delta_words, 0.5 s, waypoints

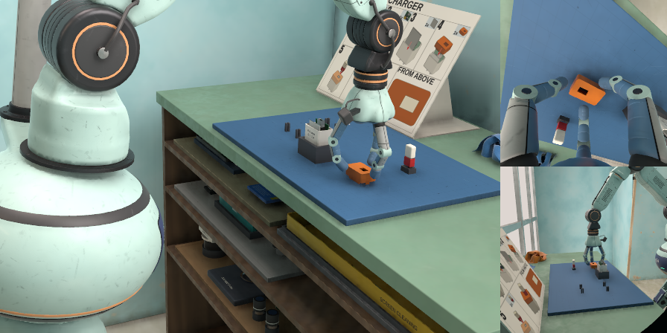R 220 499 1315, 0 100 0, -44 0 90, 55, tips 0 -36 147, 30 17 147, -31 18 146. Base. Camera 545, 1 36 93, 100 -2 0

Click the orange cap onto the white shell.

R down 12 near 1 close 3t500501500i499500500m501499500
